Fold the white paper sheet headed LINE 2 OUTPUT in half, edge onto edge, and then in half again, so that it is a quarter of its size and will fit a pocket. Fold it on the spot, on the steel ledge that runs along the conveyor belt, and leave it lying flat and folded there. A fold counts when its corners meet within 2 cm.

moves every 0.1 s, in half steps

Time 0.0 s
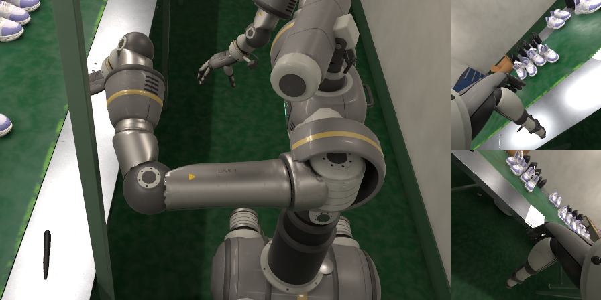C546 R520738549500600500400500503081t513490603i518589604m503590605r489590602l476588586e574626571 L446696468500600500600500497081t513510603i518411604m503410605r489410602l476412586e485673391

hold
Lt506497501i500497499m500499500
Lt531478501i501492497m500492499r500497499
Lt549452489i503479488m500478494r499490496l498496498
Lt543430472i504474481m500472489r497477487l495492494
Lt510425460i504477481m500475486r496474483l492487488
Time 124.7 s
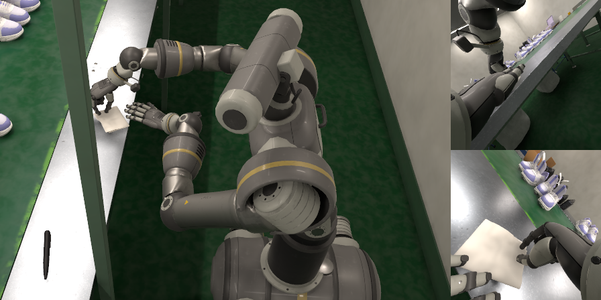C546 R432770542498600498406497466003t512528605i518551606m505536558r492534551l482533547e530730569 L469777536468591528578542454025t547413562i523380581m503371586r485378582l467397571e498747433

hold
hold
hold
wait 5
R500506500501500499500
R500508500501500496500
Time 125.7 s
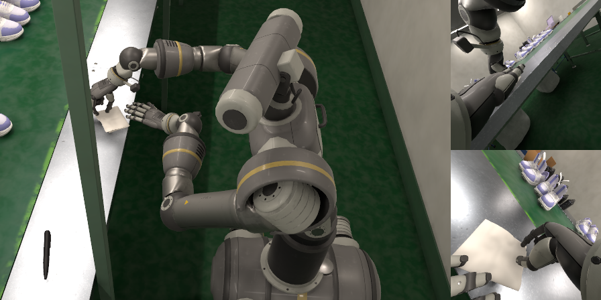C546 R432770542498600499406498466009t512525604i518557606m505536558r492534551l482533547e530730569 L469777536468591528578542454025t547413562i523380581m503371586r485378582l467397571e498747433

hold
hold
R500508500503500497500
R500508500503500494500
R500508500503500494500
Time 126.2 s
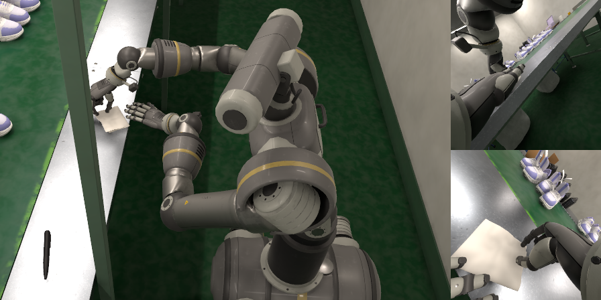C546 R432770542501600500406501466009t512525604i518556605m505536558r492534551l482533547e529730568 L469777536468591528578542454025t547413562i523380581m503371586r485378582l467397571e498747433

hold
hold
Rt501506500
Rt501509500
hold
hold
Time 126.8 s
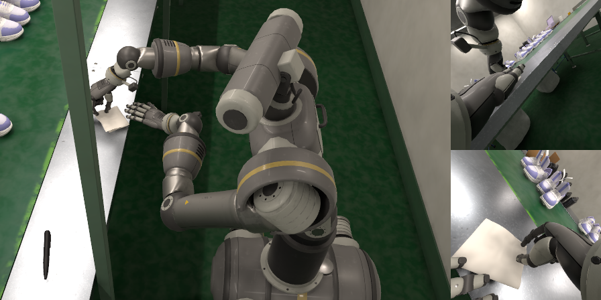C546 R432770542502600501406502466006t513528605i518558606m505536558r492534551l482533547e528730568 L470777536468591528578542454025t547413562i523380581m503371586r485378582l467397571e498747433

hold
hold
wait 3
Rt502510497
hold
hold
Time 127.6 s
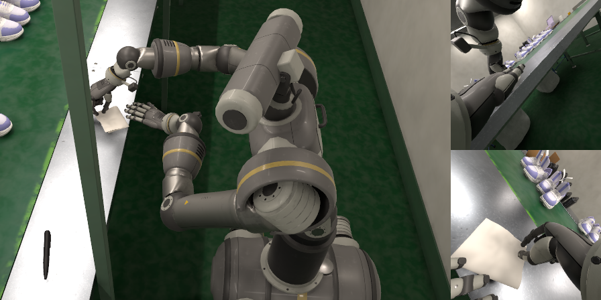C546 R432770542502600501406502466000t514537603i518557606m505536558r492534551l482533547e528730568 L469777536468591528578542454025t547413562i523380581m503371586r485378582l467397571e498747433

hold
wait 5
R503502500
R503494500
R500484500
R500476500
